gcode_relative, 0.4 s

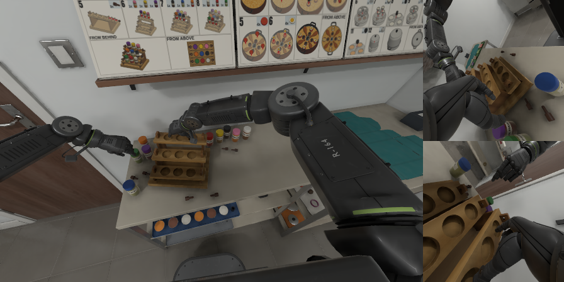R 612 86 156, 40 -7 -91, 17 99 0, 61, tips 13 -11 103, 13 89 104, 5 36 62, -9 34 55, -18 32 50. L 527 294 157, 28 -5 -96, 13 99 -2, 21, tips 12 -16 105, 12 -63 106, 5 -36 62, -9 -34 55, -18 -33 49. Base. Camera 135 -7 620, 68 -8 -73, -11 -99 0

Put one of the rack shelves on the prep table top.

T1 G91 G1 X-0.4 Y-0.2 Z-0.8
T2 G91 G1 X0.1 Y-0.1 Z0.9 A0.1 B-0.1 C-0.2 S20.4
